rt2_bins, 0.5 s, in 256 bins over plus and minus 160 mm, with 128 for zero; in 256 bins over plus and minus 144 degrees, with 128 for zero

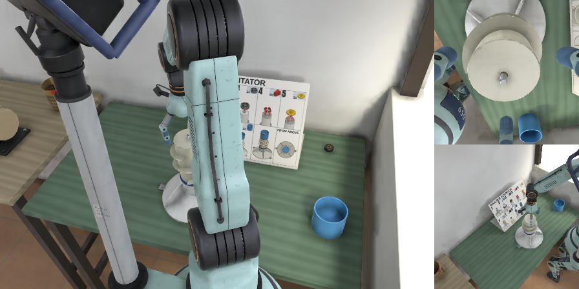R 316 211 282, 0 0 -100, 70 -72 0, 112, tips 0 -64 147, 55 32 147, -56 32 147. Base. Camera -386 -148 976, 67 26 -69, 30 -95 -7

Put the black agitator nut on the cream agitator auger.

0 128 127 137 128 128 128 53 128 128 128 128 128 128 128 128 128 128 128 128
